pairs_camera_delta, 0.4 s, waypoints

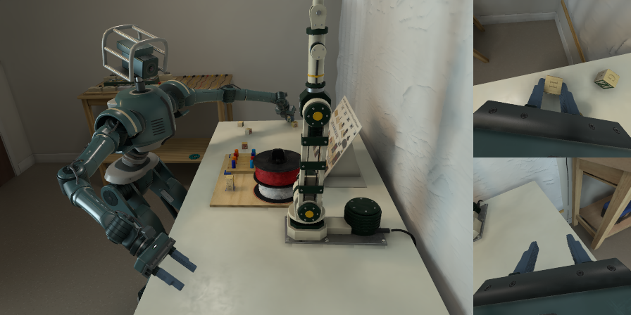R -132 305 930, 83 56 -9, -38 43 -82, 56. L 322 -234 2187, 38 46 80, 85 17 -51, 29. Base. Camera 786, -6 -90 -44

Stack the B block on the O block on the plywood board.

R: position x=+0 y=+0 z=+0 | L: position x=-14 y=-37 z=-51 rotation rx=+0.7 ry=+9.4 rz=+4.5 grip=-29 | base forward=+0 left=+0 turn_left=+0.0
